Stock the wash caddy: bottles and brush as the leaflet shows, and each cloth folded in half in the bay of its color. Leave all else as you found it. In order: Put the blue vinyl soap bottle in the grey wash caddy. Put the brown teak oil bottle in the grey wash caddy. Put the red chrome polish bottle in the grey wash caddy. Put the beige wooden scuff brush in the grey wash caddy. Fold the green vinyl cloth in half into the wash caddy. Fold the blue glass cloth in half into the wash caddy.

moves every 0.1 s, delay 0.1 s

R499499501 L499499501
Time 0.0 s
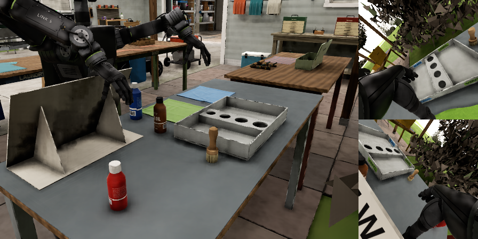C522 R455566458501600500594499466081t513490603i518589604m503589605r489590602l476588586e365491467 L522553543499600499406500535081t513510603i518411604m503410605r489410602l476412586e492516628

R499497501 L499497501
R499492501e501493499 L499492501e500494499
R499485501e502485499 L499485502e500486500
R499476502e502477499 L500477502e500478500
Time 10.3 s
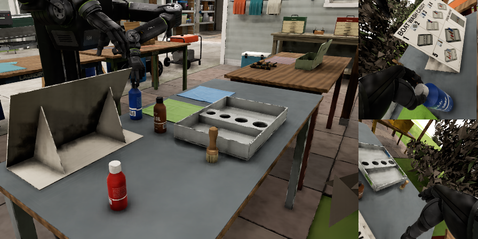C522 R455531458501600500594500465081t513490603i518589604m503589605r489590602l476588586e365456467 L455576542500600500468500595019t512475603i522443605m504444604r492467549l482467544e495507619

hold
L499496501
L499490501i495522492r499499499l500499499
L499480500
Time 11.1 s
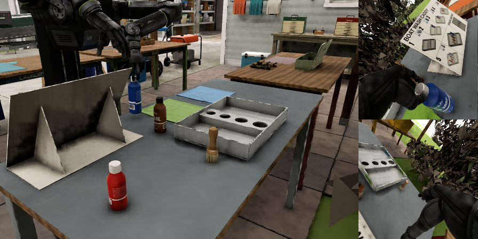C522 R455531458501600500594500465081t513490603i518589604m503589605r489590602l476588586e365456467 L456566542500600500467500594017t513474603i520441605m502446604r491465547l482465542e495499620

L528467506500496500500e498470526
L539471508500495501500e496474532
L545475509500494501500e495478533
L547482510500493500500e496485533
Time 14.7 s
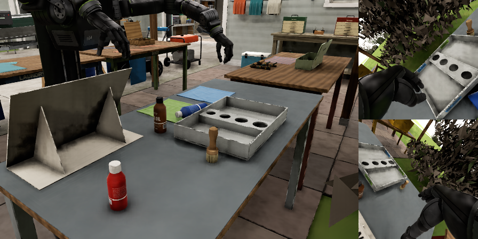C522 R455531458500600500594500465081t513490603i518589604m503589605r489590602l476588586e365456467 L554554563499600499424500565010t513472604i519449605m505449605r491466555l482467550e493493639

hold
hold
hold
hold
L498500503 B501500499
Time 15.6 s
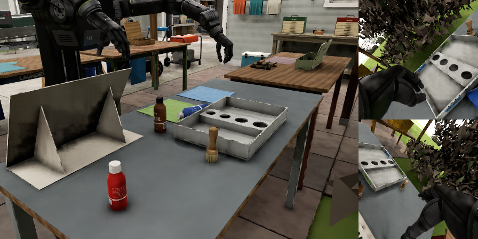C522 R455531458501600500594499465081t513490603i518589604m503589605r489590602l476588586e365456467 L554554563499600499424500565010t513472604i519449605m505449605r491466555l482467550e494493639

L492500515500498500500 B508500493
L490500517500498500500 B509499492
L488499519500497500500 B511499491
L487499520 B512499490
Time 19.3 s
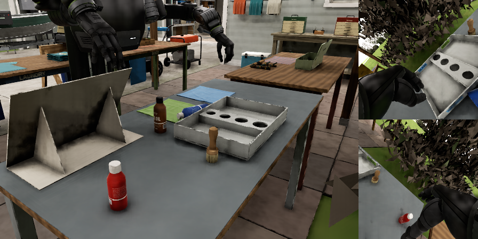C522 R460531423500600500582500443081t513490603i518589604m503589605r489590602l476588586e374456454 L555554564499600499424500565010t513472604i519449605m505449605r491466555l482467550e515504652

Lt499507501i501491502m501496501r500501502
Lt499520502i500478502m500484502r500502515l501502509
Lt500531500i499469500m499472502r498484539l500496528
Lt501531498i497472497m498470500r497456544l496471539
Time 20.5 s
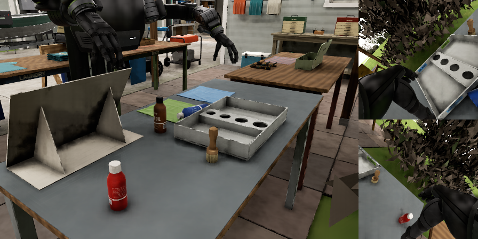C522 R459531423500600500582499443081t513490603i518589604m503589605r489590602l476588586e374456454 L554554564499600499424500565081t513510603i518411604m503410605r489410602l477414587e516503652

L486525493502502496500i500501500m500502500r500501500
L482531490502503495500
L478535488502503495500t500499501i500502501m500502500r500502500
L475535487502504495500
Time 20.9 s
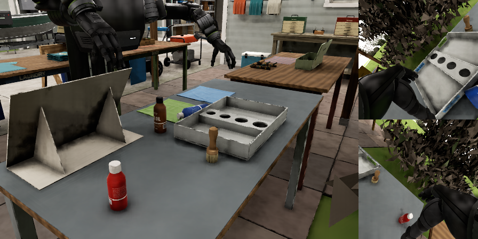C522 R459531423500600500582499443081t513490603i518589604m503589605r489590602l476588586e374456454 L551561562503600501425502566081t513509603i518412605m503412605r489411602l477414587e518503650

L474534487502503494500t500498501m500502500r500502500l500501500
Re499500500 L473531486502504494500m500501500e521508475
L473529484502504494500t500498500i500502500m500501500r500501500e522511472
L473528482502504494500m500501500e523515469
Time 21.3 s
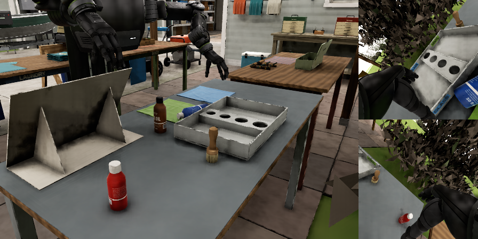C522 R459531423500600500582499443081t513490603i518589604m503589605r489590602l476588586e374456454 L543574556511599504428505570081t513508604i517414605m504414605r489414602l477417588e526505641

L472527482503504494500t500499500r500502500l499499500
L472526482503504494500t500499500m500502500r500501500
L470525482503504493500t500498500i500501500r500502500
L469524481503504493500r500501500
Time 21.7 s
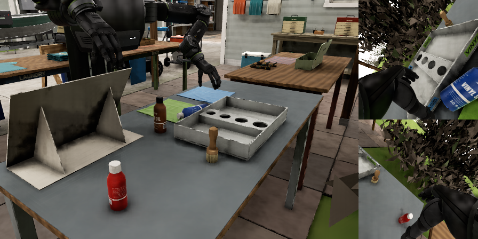C522 R460531423500600500582500443081t513490603i518589604m503589605r489590602l476588586e374456454 L534583550518598507432507573078t513506604i517416605m504416605r489415602l477416588e533511629

L471520483502504494500
L480513489501503496500e501530483
L489506495e490532505
Le482534520
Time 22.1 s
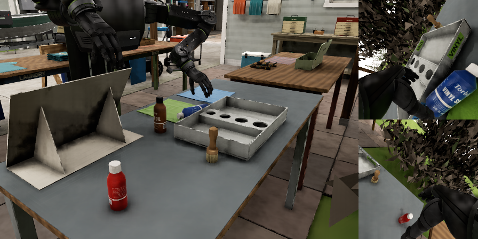C522 R459531423500600500582500443081t513490603i518589604m503589605r489590602l476588586e374456454 L526589545524597508436510576075t513504604i517417605m504416605r489416602l476416588e535521621

Le479532523
Le478531522
Le477530520
Le476530518
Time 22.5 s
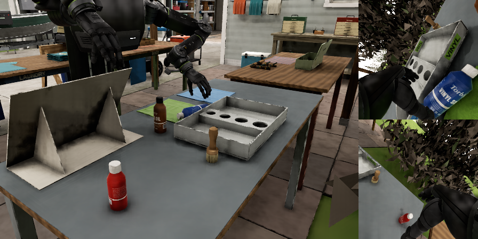C522 R459531423500600500582499443081t513490603i518589604m503589605r489590602l476588586e374456454 L525589545524597508436509576075t513504604i517417605m504416605r489416602l476416588e530529626

Le474530516
Le472530514
Le470531513
Le467533511
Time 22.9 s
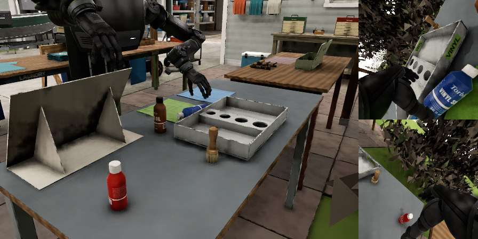C522 R459531423500600500582500443081t513490603i518589604m503589605r489590602l476588586e374456454 L526589545524597508436509576075t513504604i517417605m504416605r489416602l476416588e520541632

L500500501e463535509
Le458537506
Le453538503
Le448540499
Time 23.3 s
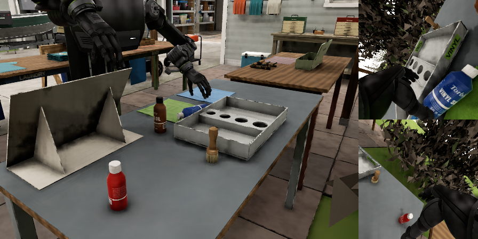C522 R459531423500600500582500443081t513490603i518589604m503589605r489590602l476588586e374456454 L526589545524597508436509576075t513504604i517417605m504416605r489416602l476416588e511549634

Le442541494
Le437541488
Le432539481
Le429536473
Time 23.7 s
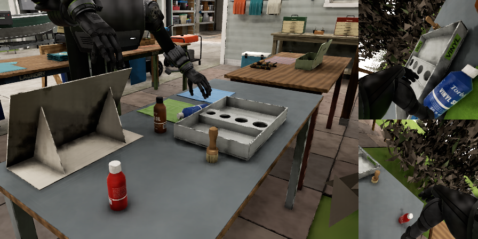C522 R459531423500600500582500443081t513490603i518589604m503589605r489590602l476588586e374456454 L526589545524597508436509576075t513504604i517417605m504416605r489416602l476416588e488566632

L495502498501500498500i500501500m500501500r500501500l500501500e434529471
L485509492502502496500e447519475
L477513486502503494500t500499500i500501500m500502500r500501500l500501500e462511483
L473513483502504493500r500501500
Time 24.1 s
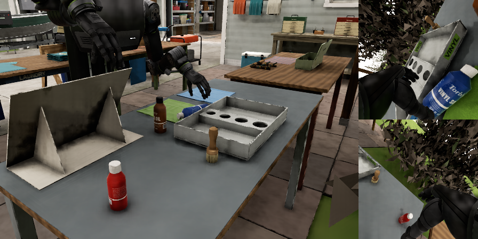C522 R459531423500600500582500443081t513490603i518589604m503589605r489590602l476588586e375456454 L524590544525596509436509576074t513504604i517418605m504417605r489417602l476417588e472572625

L476510485502503494500
L483507489
L489504493501501498500
L495502496500501499500
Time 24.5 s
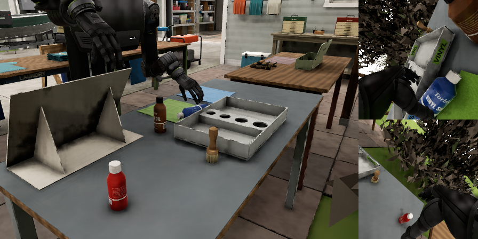C522 R459531423500600500582500443081t513490603i518589604m503589605r489590602l476588586e375456454 L517594539532594511440512579072t513503604i517418605m504418605r489418602l476418588e464574621

hold
hold
hold
L500502501
L500505501
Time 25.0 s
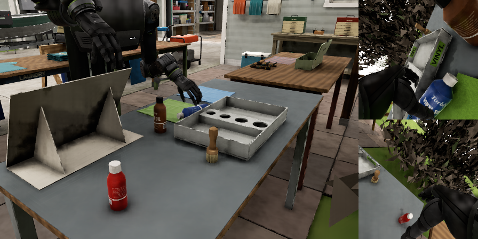C522 R459531423500600500582500443081t513490603i518589604m503589605r489590602l476588586e375456454 L516594538533594510441512579072t513503604i517418605m504418605r489418602l476418588e464574621

L500510500
L500514500
L501518500
L501521501i500501500
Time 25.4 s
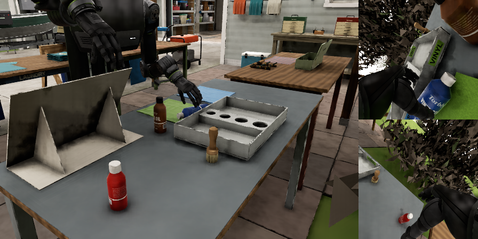C522 R459531423500600500582500443081t513490603i518589604m503589605r489590602l476588586e375456454 L516598537533594510440512579072t513503604i517418605m504418605r489418602l476418588e463574621

L501523502
L501524502t500499500m500501500r500501500l500500501
L500522502
L499519501r500501500
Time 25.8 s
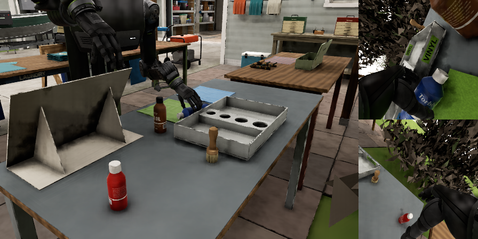C522 R459531423500600500582500443081t513490603i518589604m503589605r489590602l476588586e375456454 L516604537533594511440512579072t513503604i517419605m504418605r489418602l476418588e462574622

L498513501
L499509501
hold
hold
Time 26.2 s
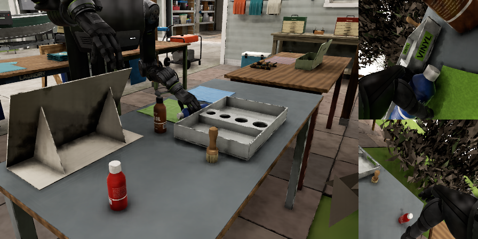C522 R459531423500600500582500443081t513490603i518589604m503589605r489590602l476588586e375456454 L516610537533594510441512580070t513502604i517419605m504419605r489419602l476418589e461574622

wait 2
Lt499498500i500502500r500504500l500503501
Lt500488501i500505501m500503500l500504502
Lt500497500i500502500r500502500l500499500
Lt500492500i500504500m500503500r500501500l500501501
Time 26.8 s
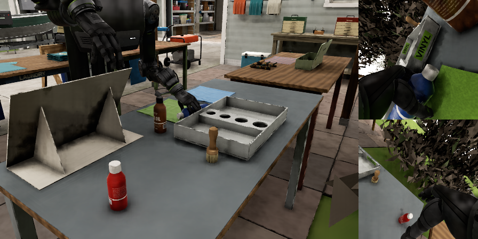C522 R459531423500600500582500443081t513490603i518589604m503589605r489590602l476588586e375456454 L516610537533594510441512579065t513498605i517421606m504420605r490422602l476421590e461574622

Lt501482499i500510500m500506500r500505500l501505502
Lt500499500i500502500m500505500l501504502
Lt500495500i500501500m500502500r500505500l500505501
Lt499507499m500502500r500502500l500501500
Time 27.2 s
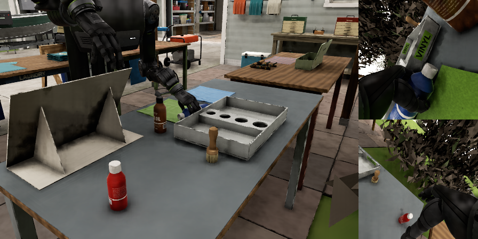C522 R459531423500600500582500443081t513490603i518589604m503589605r489590602l476588586e375456454 L516610537533594510441512580051t513490605i517427606m504426605r490426602l477425592e461574622

Lt499502499i500499499m500505500r500499500l500503500
Li500498500l499501499
Lt501483499i500507500m500503500r500502500l499501499
L499500501t502468493i500516499m500507499r500504500l499499499
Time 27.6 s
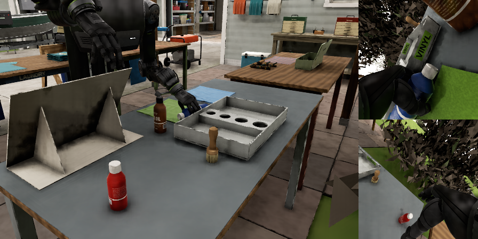C522 R459531423500600500582500443081t513490603i518589604m503589605r489590602l476588586e375456454 L516610537533594510441512580053t512492604i517426605m504428605r490426602l478431593e461574622

Lt503463489i500519497m500510498r500505500l500496499
Lt502471492i500515498m500510498r500505500
Lt501476495i500513499m500509499r500503500l500496499
Lt500483497i500509500m500506500l499496499
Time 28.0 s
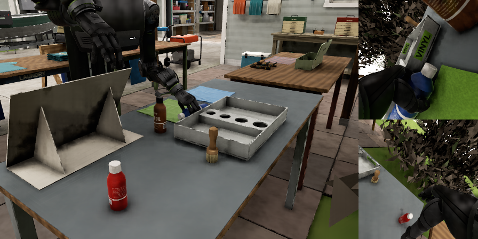C522 R459531423500600500582500443081t513490603i518589604m503589605r489590602l476588586e375456454 L516610537533594511441512580046t513487604i518430605m503428605r489428602l478429593e461574622

Lt499488498i500506500m500505500r500502500
Lt499492499i500505500m500504500r500501500
Lt499494499i500504500
L499499501t499495500i500503500m501503500
Lm501505500
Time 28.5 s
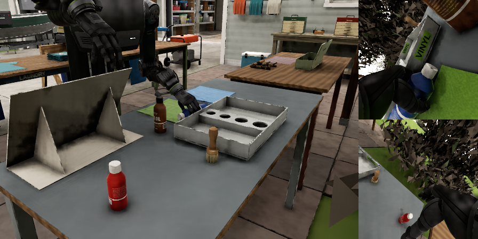C522 R459531423500600500582500443081t513490603i518589604m503589605r489590602l476588586e375456454 L516610537533594510440512579048t513489604i518429605m503428605r489427602l477425592e461574622

Lt499491499i500504500m500506499
Lt499486498i500506500m500506499
Lt500484498i500507500m500506499
Lt500486498
Lt500483497i500508500m500507499r501502500
Lt502470492i499516498m500511498r501504500l500501500
Lt504458484i499523496m501515497r500506500
Lt504458483l500501500
Lt504457482i500524495m501517496r500506499l500502500
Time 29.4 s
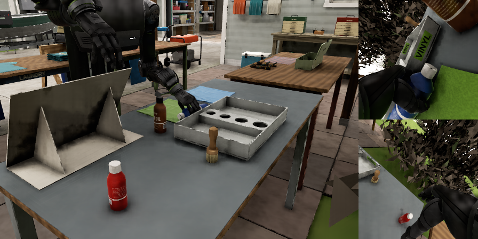C522 R459531423500600500582500443081t513490603i518589604m503589605r489590602l476588586e375456454 L516610537533594510440512579045t513487604i517431605m503429605r490428602l477426592e461574622

hold
Lt503458482r501507500
Lt502461485i500522496m500516497r501506500l500501500
Lt501468490i500517498m500513498r500505500
L499498501t501469491i500516498
L499496501
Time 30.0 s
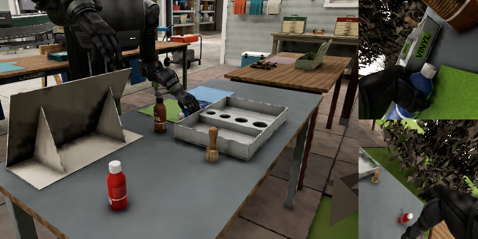C522 R459531423500600500582500443081t513490603i518589604m503589605r489590602l476588586e375456454 L516610537533594510440512579045t513487604i518431605m504429605r490428602l477429592e461574622

L498493501t501468490
L498489502
L498485503t501466489i499517497m500513497l500501500
L498480503t501463487i499519497m500514497r501506500
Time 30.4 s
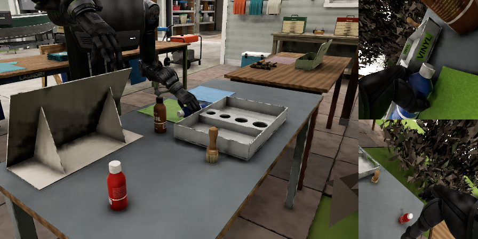C522 R459531423500600500582500443081t513490603i518589604m503589605r489590602l476588586e375456454 L516608537532594510440512579044t513487604i518431605m504429605r489428602l477429592e461574622

L498477503t502459483i499521496m500516496l500501500
L498478503t502457482i500522496r501507499l500501500
L499483502t502458482l500501500
L499488502l500501500
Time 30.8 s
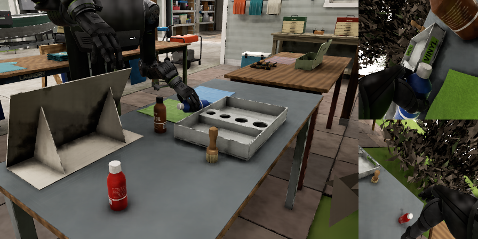C522 R459531423500600500582500443081t513490603i518589604m503589605r489590602l476588586e375456454 L515601538532594510440512579043t513486604i518432605m504429605r490428602l477431592e461574622

hold
L499496501
hold
L499498501
hold
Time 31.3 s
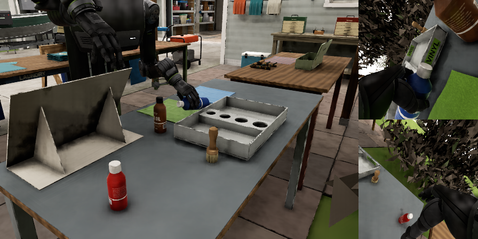C522 R459531423500600500582500443081t513490603i518589604m503589605r489590602l476588586e375456454 L515600538532594510440512579043t513486604i518432605m504429605r490428602l477431592e461574622

hold
L500498502499500500500
L500496502498499502500
L501493503495499504500
L502490505493498506500
L502488506490497507500
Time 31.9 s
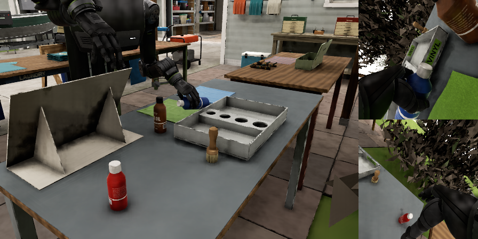C522 R459531423500600500582500443081t513490603i518589604m503589605r489590602l476588586e375456454 L515599538530595507440513579043t513486604i518432605m504429605r490428602l477431592e462573623

L502487507489497509500
L502486507488496510500e505494514
L503487507488496510500
L503488508487496510500
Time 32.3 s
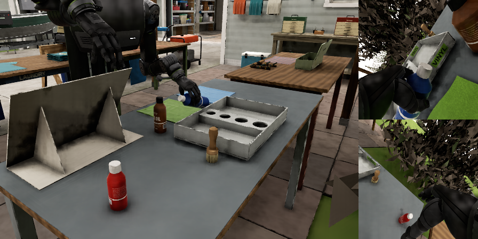C522 R459531423500600500582500443081t513490603i518589604m503589605r489590602l476588586e375456454 L516595540520598496435516574043t513486604i518432605m504429605r490428602l477431592e463572627

L502489508487496510500
L502489507487497510500
L502489507488496511500
L502491507488496511500
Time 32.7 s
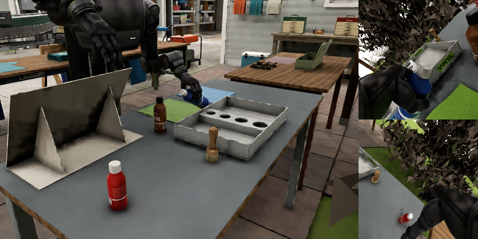C522 R459531423500600500582500443081t513490603i518589604m503589605r489590602l476588586e375456454 L516592541510598484431519570043t513486604i518432605m504429605r490428602l477431592e463570631

L502492506487496510500
L502494506487496510500t501458482l501501500
L502493506487496510500
L502493507488496510500
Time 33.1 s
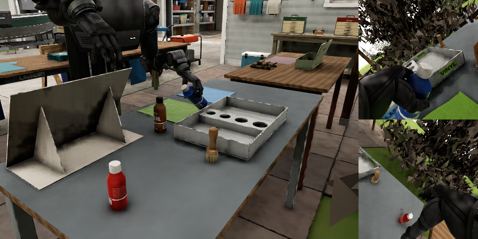C522 R459531423500600500582500443081t513490603i518589604m503589605r489590602l476588586e375456454 L517589543498595468425519563043t513486604i518432605m504429605r490428602l477431592e463566636

L502494506488496510500
L501494506488497510500
L501495506487497511500
L501495506487496510500
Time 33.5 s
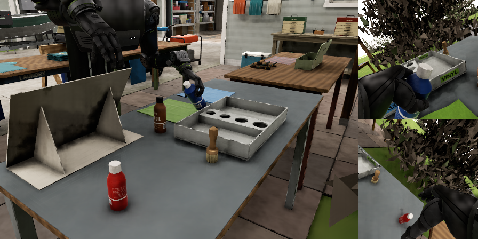C522 R459531423500600500582500443081t513490603i518589604m503589605r489590602l476588586e375456454 L517588544489589456421519558043t512486604i518432605m504429605r490428602l478431592e463564639

L501496506487496510500
L501496506488496510500
L501496506488496511500
L502495506488496511500
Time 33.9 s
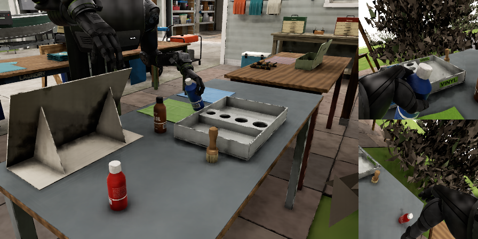C522 R459531423500600500582500443081t513490603i518589604m503589605r489590602l476588586e375456454 L517586545480579442416517551043t512486604i518432605m504429605r490428602l478431592e462560644

L501496505487496511500
L501498505487497510500
L501499504487496510500
L501500504487496510500
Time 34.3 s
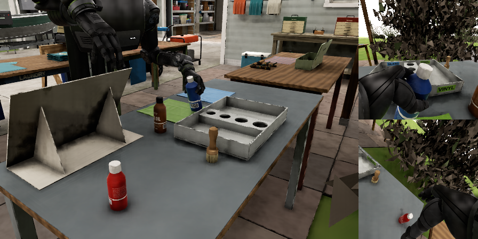C522 R459531423500600500582500443081t513490603i518589604m503589605r489590602l476588586e375456454 L518585546475568431412514546043t511486604i518432605m504429605r490428602l478431592e463558647

L501500504488496510500
L501499504489497509500
L501499504491497508500
L501499503494498506500
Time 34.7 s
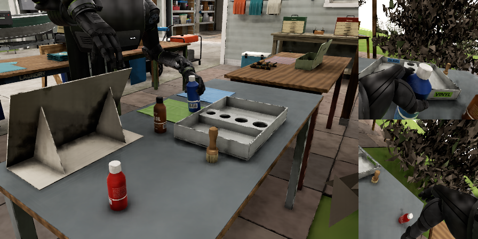C522 R459531423500600500582500443081t513490603i518589604m503589605r489590602l476588586e375456454 L518584547471554421409510541043t511486604i518432605m504429605r490428602l478431592e465554650

L501500503496498504500t504458482i499521496l499502500
hold
hold
Lt505458482l501503500
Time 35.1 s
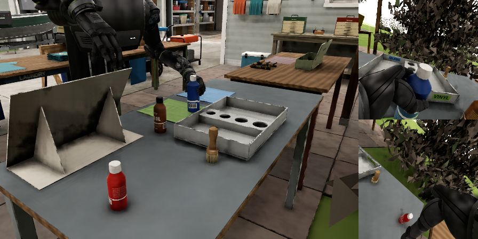C522 R459531423500600500582500443081t513490603i518589604m503589605r489590602l476588586e375456454 L519584547470548418408507538043t511486604i517432605m503429605r489428602l477431592e468552652

hold
hold
L499494500
L499487499
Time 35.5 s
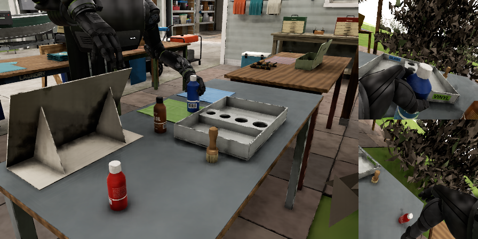C522 R459531423500600500582500443081t513490603i518589604m503589605r489590602l476588586e375456454 L519584547470548418408507538043t512486604i517432605m503430605r489428602l477432591e467552652

L500477496500499501500
L501469494500497502500
L505466490500496501500
L509469487500495501500m501516496l500503500
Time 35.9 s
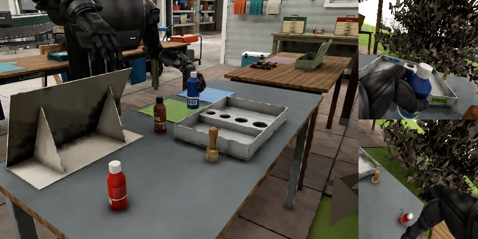C522 R459531423500600500582500443081t513490603i518589604m503589605r489590602l476588586e375456454 L519577546470547417407506537043t512486604i517432605m503430605r489428602l477432591e463556649

L515477483500494500500
L520485480500494500500
L525491477500493500500m500516496l501504501
L529494476500494500500
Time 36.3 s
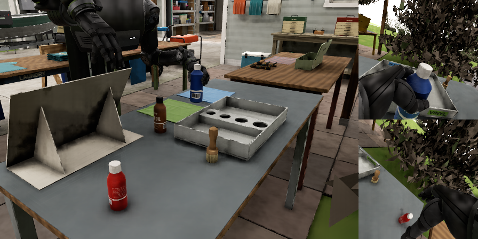C522 R459531423500600500582499443081t513490603i518589604m503589605r489590602l476588586e375456454 L524570540475547415405505531043t513486604i517432605m504430605r489428602l477432591e464565638

L534495473500493500500
L538495471500494500500t503458482l501502500
L540496470500493500500
L541497470500493499500
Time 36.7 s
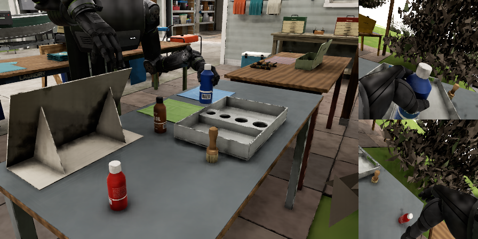C522 R459531423500600500582499443081t513490603i518589604m503589605r489590602l476588586e375456454 L536569531481547414403505524043t513486604i517432605m504430605r489428602l477432592e473572625

L539498472500493499500
L538498472500493499500
L538499471500493500500
L539499469500492500500
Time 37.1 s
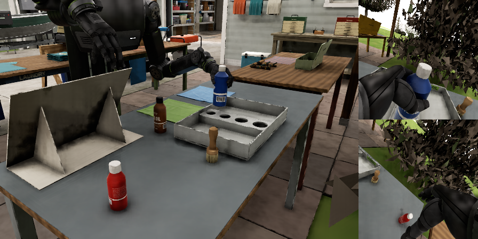C522 R459531423500600500582499443081t513490603i518589604m503589605r489590602l476588586e374456454 L549569521488547413402505517043t513486604i517432605m504430605r489428602l477432592e481576611

L541500467500491500500
L541501467500490499500e524498454
L541501468500490499500e529493463
L539501469500491499500e532490471
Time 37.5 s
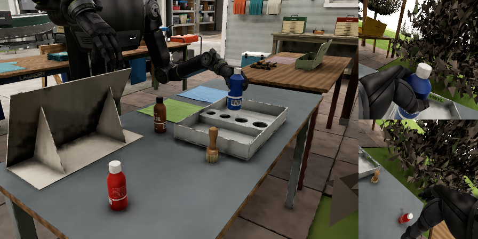C522 R459531423500600500582500443081t513490603i518589604m503589605r489590602l476588586e374456454 L563569510496547412400505507042t513486604i517432605m504430605r490428602l477432592e490576596

L537501472501492500500e532488474
L534502474500492500500e530486476
L530503478e524487478
L525505482500495499500e519489480
